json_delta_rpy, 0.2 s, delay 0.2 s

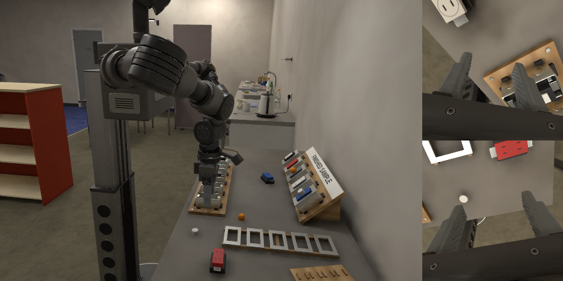R 387 -363 207, 0 0 -100, 2 -100 0, 70. L 319 463 104, 0 0 -100, 71 -70 0, 51. Base. Camera 500 -1132 619, -14 95 -29, 99 15 2

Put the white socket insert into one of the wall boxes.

{"left": {"position": {"x": -3.9, "y": 20.7, "z": -4.4}, "rotation": {"roll": 0.3, "pitch": -0.3, "yaw": 7.7}}}
